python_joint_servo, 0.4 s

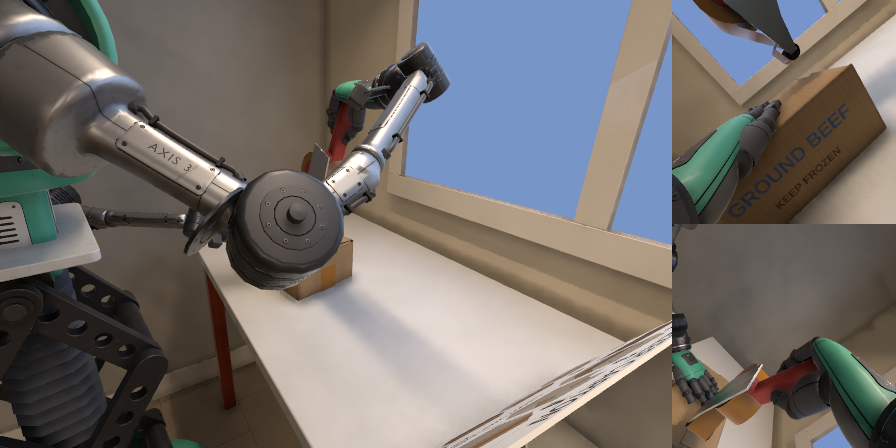R joints 42 37 -16 93 109 -79 -65, 492 -128 373, 21 57 -79, -8 82 57, 16, tips 16 31 124, 20 63 126, 5 62 125, -12 57 120, -28 59 109. L joints -3 24 -37 108 -27 -32 49, 441 48 46, 45 -15 -88, -85 25 -47, 29, tips 50 -106 74, 27 -144 96, 4 -154 101, -18 -148 94, -40 -123 84. Torso joints 358. Base. Camera 40 -648 435, 61 72 -34, 76 -64 1
right.servo_j([0.726, 0.649, -0.278, 1.627, 1.910, -1.387, -1.140])
right.gripper.move(0.016)
right.move_thumb(0.016, 0.031, 0.124)
right.move_index(0.020, 0.063, 0.126)
right.move_middle(0.005, 0.062, 0.125)
right.move_ring(-0.012, 0.057, 0.120)
right.move_little(-0.028, 0.059, 0.109)
left.servo_j([-0.061, 0.423, -0.652, 1.877, -0.465, -0.564, 0.858])
left.gripper.move(0.029)
left.move_thumb(0.050, -0.106, 0.074)
left.move_index(0.027, -0.144, 0.096)
left.move_middle(0.004, -0.154, 0.101)
left.move_ring(-0.018, -0.148, 0.094)
left.move_little(-0.040, -0.123, 0.084)
torso.move(0.358)
base.move(0.000, 0.000, 0.000)

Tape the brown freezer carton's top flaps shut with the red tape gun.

right.servo_j([0.799, 0.488, -0.421, 1.688, 1.760, -1.230, -0.996])
right.gripper.move(0.002)
right.move_thumb(0.020, 0.067, 0.107)
right.move_index(0.020, 0.043, 0.118)
right.move_middle(0.005, 0.052, 0.121)
right.move_ring(-0.012, 0.056, 0.120)
left.servo_j([-0.058, 0.415, -0.655, 1.849, -0.474, -0.562, 0.856])
left.gripper.move(0.026)
left.move_thumb(0.051, -0.104, 0.076)
left.move_index(0.028, -0.142, 0.098)
left.move_middle(0.004, -0.152, 0.104)
left.move_little(-0.040, -0.121, 0.087)
